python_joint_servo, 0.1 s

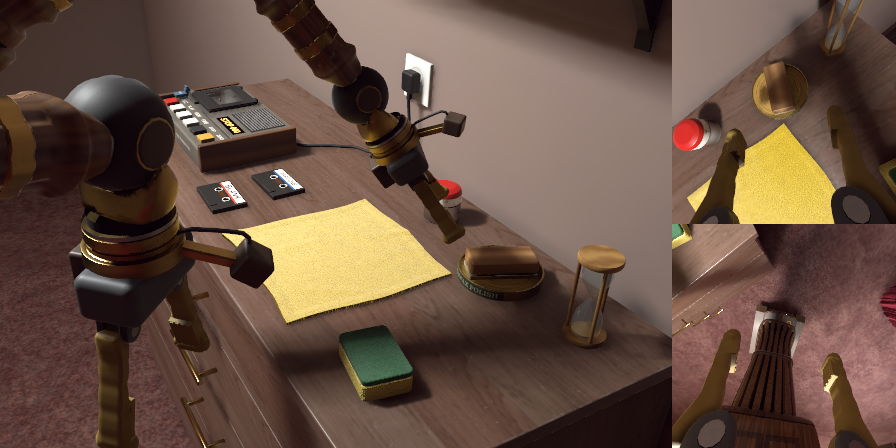R joints 115 7 71 92 114 75 -103, 430 24 208, 0 0 -100, 0 -100 0, 100. L joints 128 31 -11 85 3 -3 -18, 579 529 118, 54 19 -82, 34 -94 0, 100. Torso joints 415. Camera 684 -327 589, -25 83 -50, 96 29 0
right.servo_j([2.007, 0.129, 1.235, 1.605, 1.996, 1.304, -1.795])
right.gripper.move(0.100)
left.servo_j([2.240, 0.538, -0.200, 1.477, 0.051, -0.050, -0.306])
left.gripper.move(0.100)
torso.move(0.415)

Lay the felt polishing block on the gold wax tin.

right.servo_j([2.006, 0.128, 1.234, 1.604, 1.995, 1.304, -1.795])
left.servo_j([2.337, 0.517, -0.252, 1.598, 0.046, -0.022, -0.302])
